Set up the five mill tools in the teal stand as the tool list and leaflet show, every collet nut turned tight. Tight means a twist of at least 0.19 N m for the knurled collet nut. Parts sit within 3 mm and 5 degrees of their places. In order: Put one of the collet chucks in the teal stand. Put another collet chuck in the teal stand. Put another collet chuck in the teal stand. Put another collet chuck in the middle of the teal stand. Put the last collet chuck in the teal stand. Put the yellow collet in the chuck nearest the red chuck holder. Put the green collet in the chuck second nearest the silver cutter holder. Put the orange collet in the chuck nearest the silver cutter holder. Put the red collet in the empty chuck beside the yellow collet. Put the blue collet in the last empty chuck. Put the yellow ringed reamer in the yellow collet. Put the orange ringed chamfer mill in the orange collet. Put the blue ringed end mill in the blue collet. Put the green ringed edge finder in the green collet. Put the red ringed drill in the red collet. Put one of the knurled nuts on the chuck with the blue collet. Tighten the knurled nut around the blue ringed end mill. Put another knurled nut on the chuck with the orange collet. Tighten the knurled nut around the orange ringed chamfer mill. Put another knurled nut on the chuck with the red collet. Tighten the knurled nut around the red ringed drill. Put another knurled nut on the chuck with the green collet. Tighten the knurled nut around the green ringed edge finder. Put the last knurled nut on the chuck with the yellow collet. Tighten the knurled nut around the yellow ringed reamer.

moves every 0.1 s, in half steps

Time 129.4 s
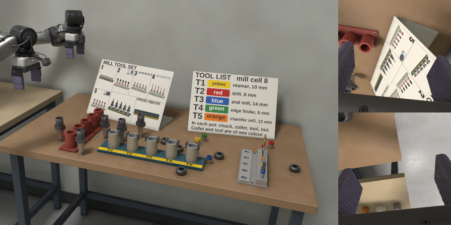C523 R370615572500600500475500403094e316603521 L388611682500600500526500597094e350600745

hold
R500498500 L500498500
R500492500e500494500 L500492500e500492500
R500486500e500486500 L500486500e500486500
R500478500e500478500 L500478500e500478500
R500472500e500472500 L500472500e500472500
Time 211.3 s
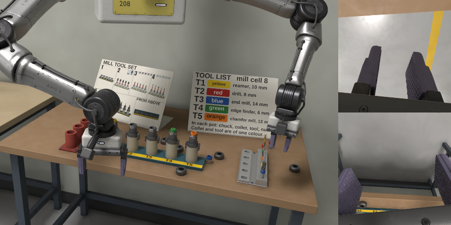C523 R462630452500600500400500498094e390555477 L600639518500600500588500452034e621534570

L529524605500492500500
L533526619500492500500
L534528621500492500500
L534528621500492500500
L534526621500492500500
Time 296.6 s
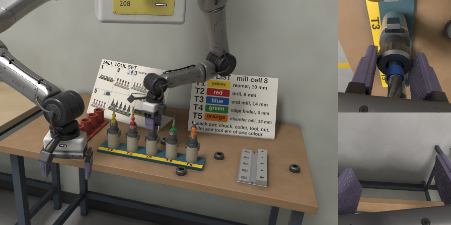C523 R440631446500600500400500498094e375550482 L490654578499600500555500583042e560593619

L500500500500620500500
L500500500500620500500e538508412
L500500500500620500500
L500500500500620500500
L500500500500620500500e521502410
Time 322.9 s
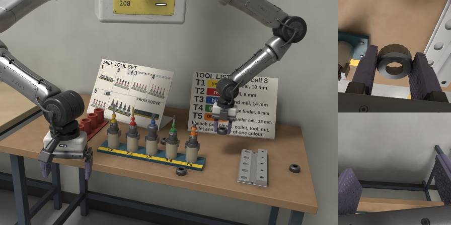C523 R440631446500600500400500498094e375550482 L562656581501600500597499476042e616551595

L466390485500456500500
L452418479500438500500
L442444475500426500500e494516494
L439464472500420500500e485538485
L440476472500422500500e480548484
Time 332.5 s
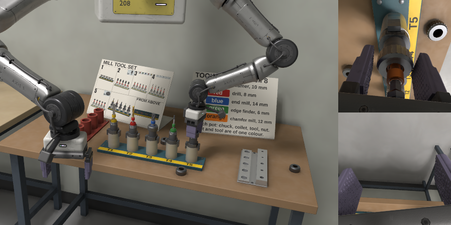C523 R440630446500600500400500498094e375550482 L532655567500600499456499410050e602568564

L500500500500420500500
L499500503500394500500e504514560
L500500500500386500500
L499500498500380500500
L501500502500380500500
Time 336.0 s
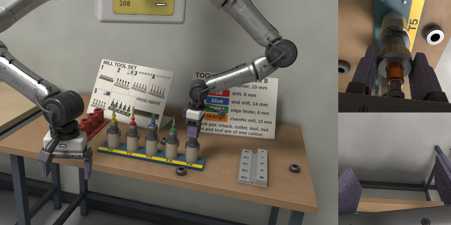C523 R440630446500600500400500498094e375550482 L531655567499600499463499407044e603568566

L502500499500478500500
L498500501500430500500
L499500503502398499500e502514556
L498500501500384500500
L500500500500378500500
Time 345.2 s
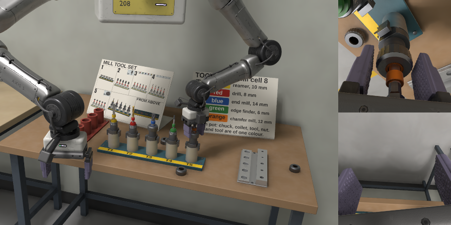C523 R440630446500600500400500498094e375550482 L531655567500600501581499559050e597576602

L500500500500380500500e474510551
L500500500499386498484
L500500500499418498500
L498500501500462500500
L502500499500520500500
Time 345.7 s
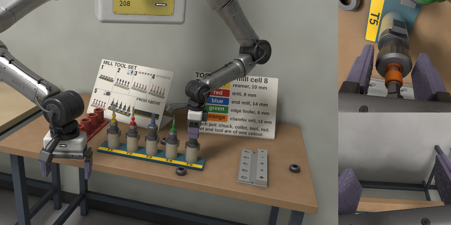C523 R440631446500600500400500498094e375550482 L531655568500600501514499599050e591578613

L502500499500568500500e521492463
L502500499500600500500
L502500499500612500500
L502500499500618500500e525490447
L502500499500620500490
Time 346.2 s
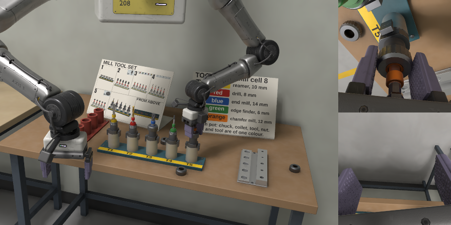C523 R440631446500600500400500498094e375550482 L531655568501600501582499557042e597576602

L502500499500618500500
L502500499500618500500e518490446
L502500499500618500500
L501500497500618500500
L499500498500618500500e511490446
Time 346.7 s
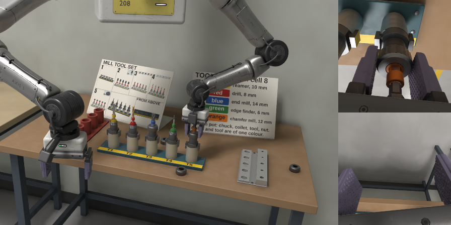C523 R440631446500600500400500498094e375550482 L531656568501600500590499455042e601573588

L499500498500618500500
L499500498500618500500
L499500498500614500500e505488440
L500500500500584500500
L500502500500546500490
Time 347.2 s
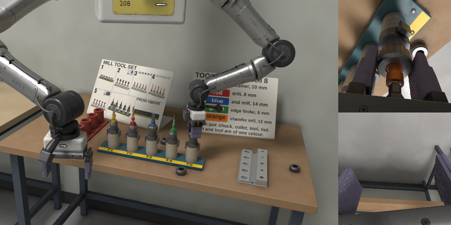C523 R440630446500600500400500498094e375550482 L531655567500600499515499401042e603570575

L500502500500518500490
L500502500499508498490
L500500500499502498490
L500500500500502500500
hold
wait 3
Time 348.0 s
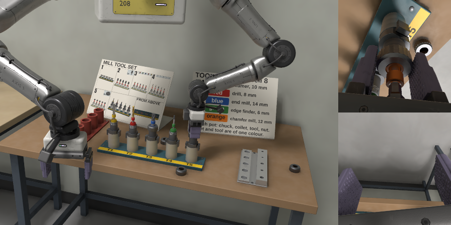C523 R440630446500600500400500498094e375550482 L532656567500600499507499400042e603570573

L500500500500516500500
L500500500500528500500
L500500500500522500500
L500500500500510500500
hold
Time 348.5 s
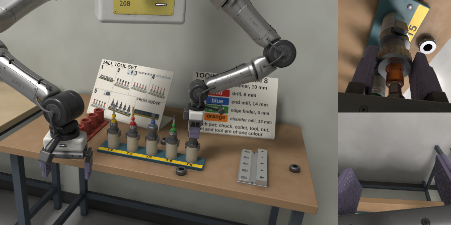C523 R440630446500600500400500498094e375550482 L532656567500600499494499400042e603570572

hold
L500500500500516500500
L500500500500528500500
L500500500500522500500
hold
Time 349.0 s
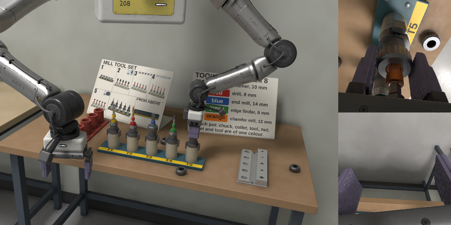C523 R440630446500600500400500498094e375550482 L532656567500600499481499402042e603569570

hold
L500500500500516500500
L500500500500528500500
L500500500500522500500
hold
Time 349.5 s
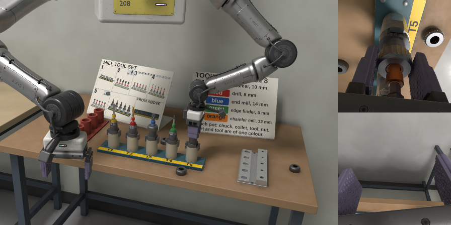C523 R440630446500600500400500498094e375550482 L532656567500600500470500405042e603569568

hold
L500500500500518500500e496498481
L500500500500530500500
L500500500500526500500
hold
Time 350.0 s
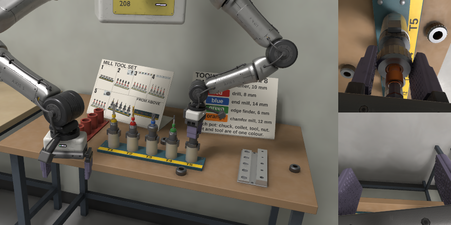C523 R440630446500600500400500498094e375550482 L532656567500600500458500409042e602568564

hold
L498500501500502500514
L498500501500502500508
hold
hold
hold
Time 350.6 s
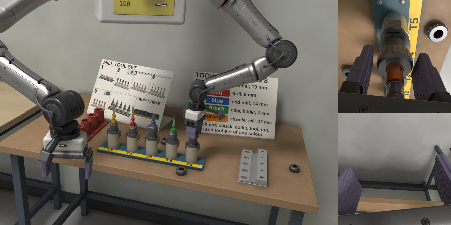C523 R440630446500600500400500498094e375550482 L531656567500600500456500410050e602568564

hold
hold
hold
L500476500
L500448500
L497418504499490498500
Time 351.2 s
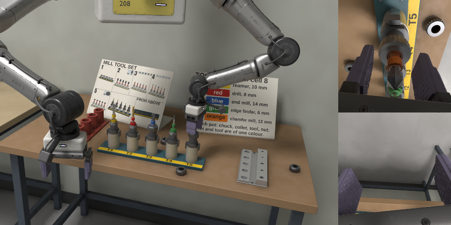C523 R440630446500600500400500498094e375550482 L531648567500600500457500410050e604566565

L494404510498476497514
L486426524498454492500e505502529
L480460534497434490500e487528537
L476490539499422489500e474544544
L477506541500420488500e469548547
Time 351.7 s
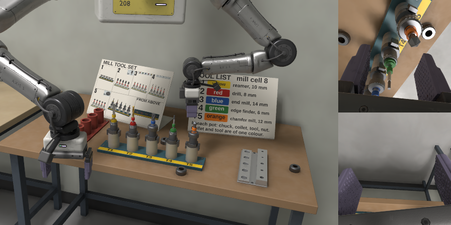C523 R440631446500600500400500498094e375550482 L527636575508600500507500400062e604569573

L478514542502420487500e465546547
L474518544505420488500
L474518544506420490500
L475518541506420490500
L475518541509422491500
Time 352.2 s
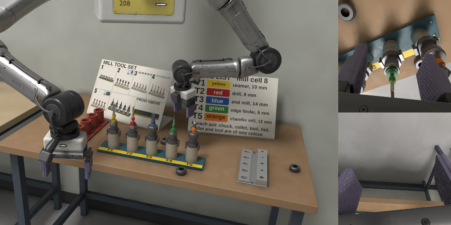C523 R440630446500600500400500498094e375550482 L521640586513598513572499430064e595579587

L473518542509422492500e477518549
L472518543510420494500e482512549
L472520543510420497500e484506553
L472524543511422499500
L471526542511422499500
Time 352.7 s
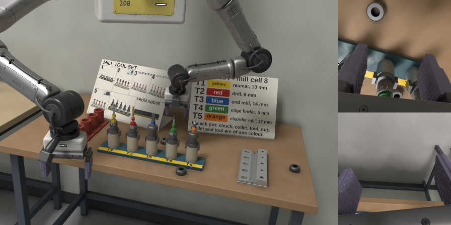C523 R440630446500600500400500498094e375550482 L513646597502596529600500495064e590582601

L471532539512422500500
L470540540511422503500
L471554539510422506500e490492552
L470570537510426506500e483496547
L475592530507438505500e471508535
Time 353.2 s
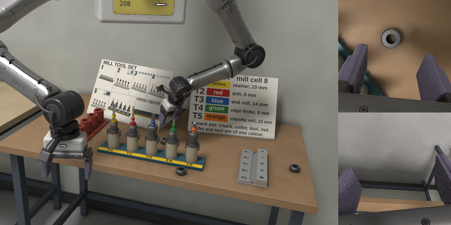C523 R440630446500600500400500498094e375550482 L505660607477592531580499560064e586581615

L481604520505456504500
L491592509502478503500
L498566501
L502534499498500501500
hold
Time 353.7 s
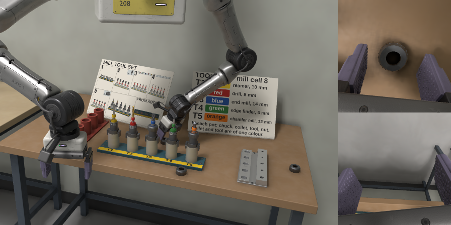C523 R440630446500600500400500498094e375550482 L504678609471591529570500571064e578586617

hold
hold
L505512493
L510526490
L509536491
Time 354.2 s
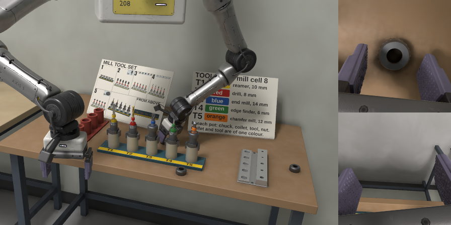C523 R440630446500600500400500498094e375550482 L505681608471591529570500571064e578586616

L503534496
L500522500
hold
hold
L500500500499498498468
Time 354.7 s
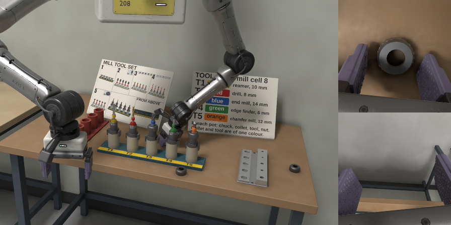C523 R440630446500600500400500498094e375550482 L505685608471591529570500571064e576588614

hold
L500500500500500500500
hold
hold
hold
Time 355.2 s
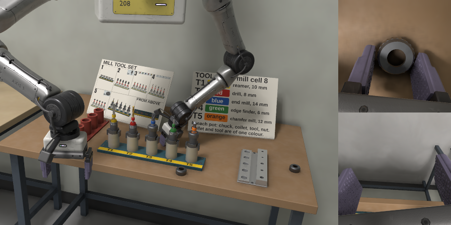C523 R440630446500600500400500498094e375550482 L505685607471591528570500571043e576588614

hold
hold
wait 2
L500478500
L500452500e524484505
L498422501e535472510
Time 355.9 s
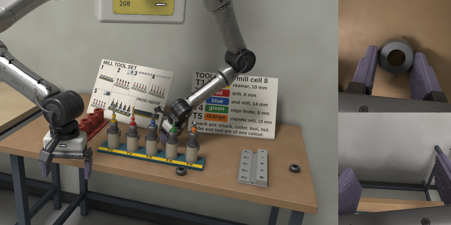C523 R440630446500600500400500498094e375550482 L505681608471592528570500571042e578586615

L496400497500502500500e540468514
L486388492500504500500e533472514
L477386483500506500500
L462390473501510502500
L450398464501516502500
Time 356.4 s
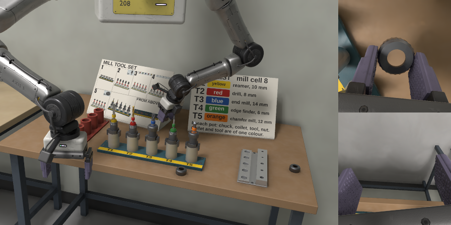C523 R440630446500600500400500498094e375550482 L502655605472592529572500569042e585581618

L435412454500520500500
L423422445500524500500e433560450
L417434439500526500500e415568435
L416440437500526500500e403566429
L418446440502526499500e397556427
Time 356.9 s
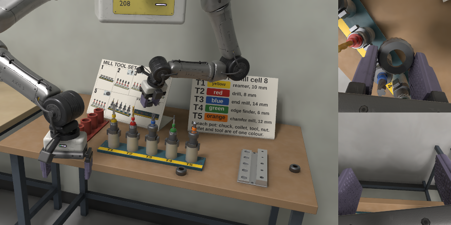C523 R440630446500600500400500498094e375550482 L482633590479592534586500552042e567595605

L423452445500524500500
L448484460500516500500
L473514481500508500500
L492520493
hold
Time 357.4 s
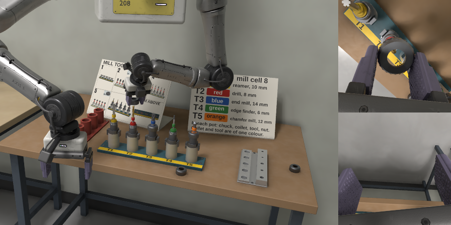C523 R440631446500600500400500498094e375550482 L470630582484592537592500540042e552601595

hold
hold
L501520502
L501540502
L501556502
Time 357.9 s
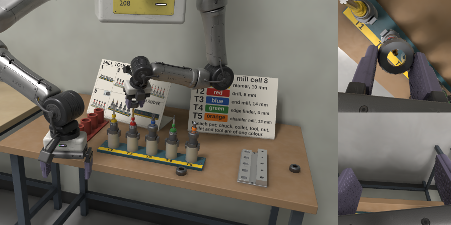C523 R440630446500600500400500498094e375550482 L470633582484592537592500540042e553601595

L500560500
L500558500
L500548500e503500494
L502536499
L502528499
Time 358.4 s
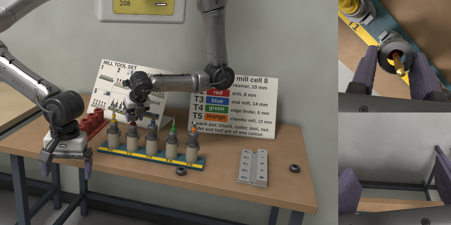C523 R440631446500600500400500498094e375550482 L470647582484592537592500540042e554601594

L500524500
L498522501
L500522500
L500520500
L500512500
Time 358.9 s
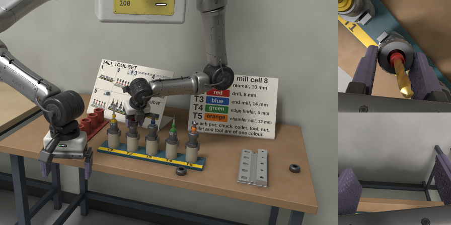C523 R440630446500600500400500498094e375550482 L470654582484592537592500540042e553601595

L500504500
hold
hold
L497502499500536500500
L496502500500572500500
L495502498500590500500
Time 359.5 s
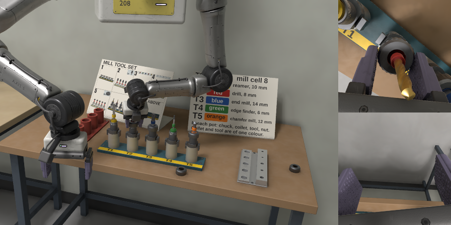C523 R440631446500600500400500498094e375550482 L470654582493591540599500517042e550602588

L494502501500592500500e457504416
L494502501500592500500
L495502503500592500500
L495502503501594502500
L495502503501588502514
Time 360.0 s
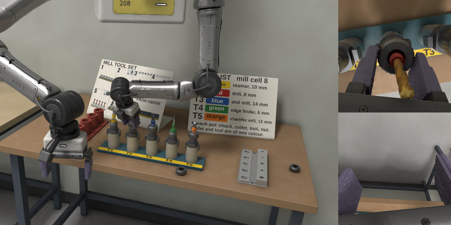C523 R440630446500600500400500498094e375550482 L468654582525591532579500438042e538602569

L497502502500558500508
L498502501498526501500
hold
hold
hold
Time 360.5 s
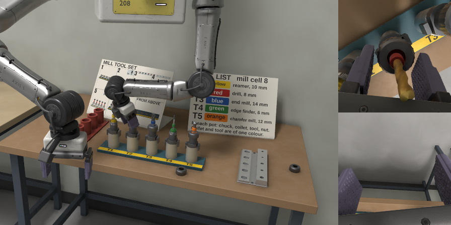C523 R440630446500600500400500498094e375550482 L468654582532592524560500420050e534601565

hold
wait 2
L502500499500456500500e524504519
L503500498500412500500
L510500497502388499500
L508500498500384500500
